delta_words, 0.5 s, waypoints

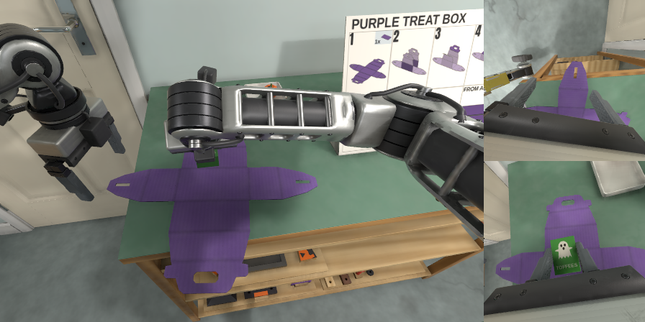R -73 335 345, -9 81 57, 99 0 16, 43. L -258 333 279, 0 100 0, 15 0 99, 104. Base. Head -10 48. Camera 424, 0 74 67, 100 0 0

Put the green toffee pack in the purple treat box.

R left 26 down 46 near 37 ccw 1 close 13 L left 7 up 1 away 6 ccw 6 B500500500
